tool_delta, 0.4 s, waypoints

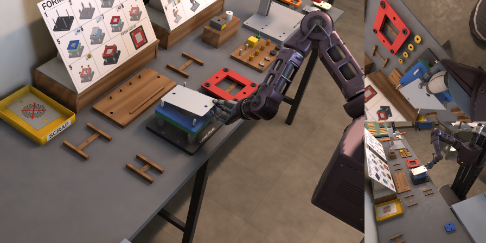R 216 952 1086, -80 11 58, 20 97 10, 0, tips 13 35 104, 18 43 106, 2 41 104, -10 39 102, -23 40 91. Base. Camera 1080, 8 69 72, 99 -11 0

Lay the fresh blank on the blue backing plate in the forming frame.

R497514502500500500500t501534479i497477487m502492496r500496498l499501500 B500500500
